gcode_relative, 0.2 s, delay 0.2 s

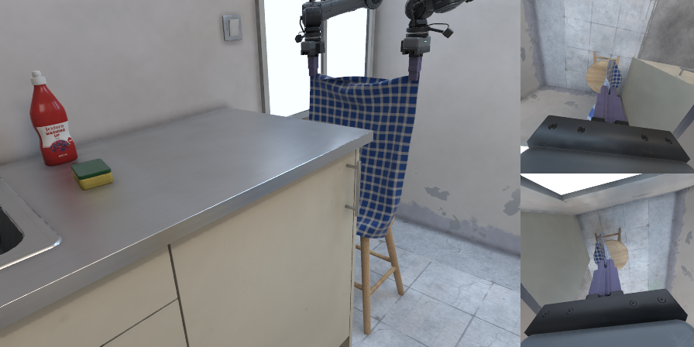R 423 -64 1003, 0 0 -100, -71 -70 0, 3. L 131 229 1008, 0 1 -100, 71 71 0, 2. Base. Camera 617 1464 1203, 3 -92 -38, -100 -1 -7

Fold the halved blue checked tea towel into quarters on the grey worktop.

T1 G91 G1 X0.0 Y0.0 Z0.0 A0.0 B0.0 C0.0 S0.0
T2 G91 G1 X0.0 Y0.0 Z0.0 A0.0 B0.0 C0.0 S0.9
M100 (base) 32.6 32.9 0.0
